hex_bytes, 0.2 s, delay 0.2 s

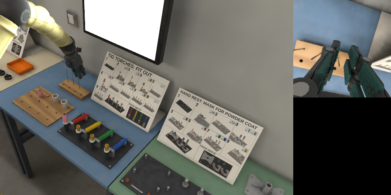R -307 903 1241, 19 96 21, 82 -4 -58, 20. Base. Camera 1026, 6 64 76, 100 -10 0

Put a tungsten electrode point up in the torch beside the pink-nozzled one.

800800800800800800FFF800800800
